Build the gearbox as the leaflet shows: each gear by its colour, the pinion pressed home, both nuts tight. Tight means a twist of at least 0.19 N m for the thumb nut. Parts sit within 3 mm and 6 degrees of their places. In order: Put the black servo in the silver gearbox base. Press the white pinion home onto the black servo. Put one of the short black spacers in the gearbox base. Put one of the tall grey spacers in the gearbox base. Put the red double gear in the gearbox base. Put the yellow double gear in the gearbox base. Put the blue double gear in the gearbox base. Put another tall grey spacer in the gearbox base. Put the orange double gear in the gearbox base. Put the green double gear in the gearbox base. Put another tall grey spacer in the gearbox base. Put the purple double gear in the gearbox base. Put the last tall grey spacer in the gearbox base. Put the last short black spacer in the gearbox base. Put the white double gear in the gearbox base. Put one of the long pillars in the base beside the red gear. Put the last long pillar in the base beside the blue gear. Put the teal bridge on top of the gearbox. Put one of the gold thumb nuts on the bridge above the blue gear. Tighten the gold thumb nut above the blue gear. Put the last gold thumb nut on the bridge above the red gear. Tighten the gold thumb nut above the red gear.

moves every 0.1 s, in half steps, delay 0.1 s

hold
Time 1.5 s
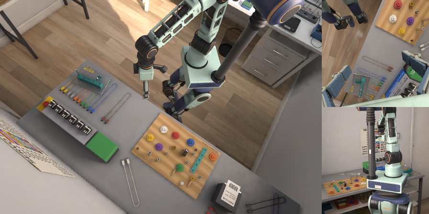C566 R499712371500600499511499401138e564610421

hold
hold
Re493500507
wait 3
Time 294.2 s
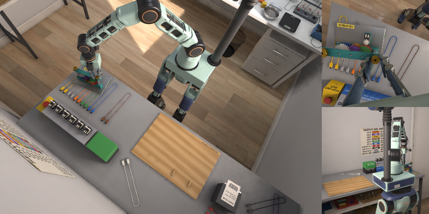C566 R427756408501600500599499490024e499636416

R500500500500616500500
R500500500500616500500e505508459
R500500500500616500500
R500500500500618500500
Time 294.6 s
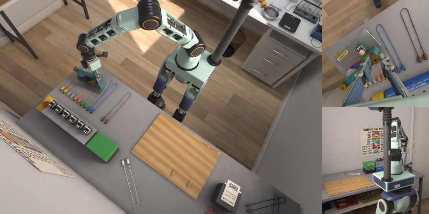C566 R427756408500600499555499417024e500637408

R500500500500618500500
R500500500500614500500
R500500500500616500500
R500500500500616500500
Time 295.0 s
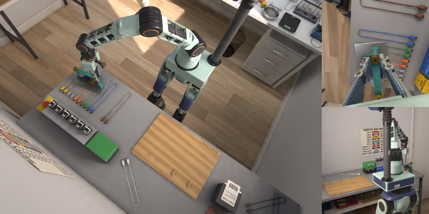C566 R427756408499600499469499405024e501639400

R500500500500616500500
R500500500500618500500e504524458
R500500500500616500500
R500500500502616499500
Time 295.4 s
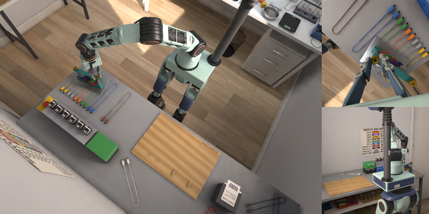C566 R427756408499600499407499464024e502643392

R500500500502616499500
R500500500502616499500
R500500500500618500500
R500500500500618500500
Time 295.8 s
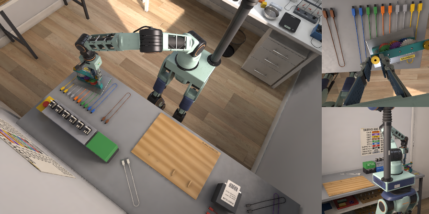C566 R427756409500600500413500550024e503649385

R500500500501608502500
R500500500503566500500e504520478
R500500500502522499500
hold
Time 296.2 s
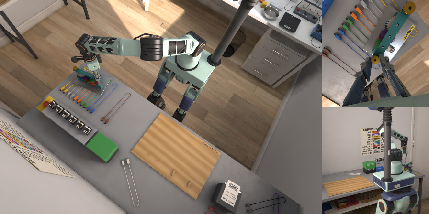C566 R427756409500600501459499591024e504653380

hold
R500500500500500500515
R500500500500500500506
hold
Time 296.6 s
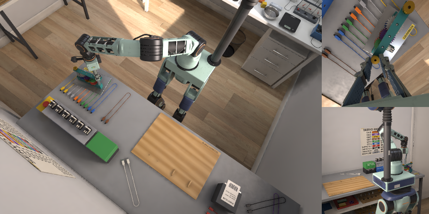C566 R427756409500600501460499592026e503654380

hold
R500500500500492500500
R500500500500450500500
R500500500500406500500
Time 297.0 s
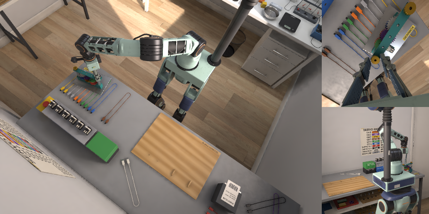C566 R427756409500600501453499588031e503653380

R500500500500388500500
R500500500500384500500e497476527
R500500500500384500500
R500500500500386500500
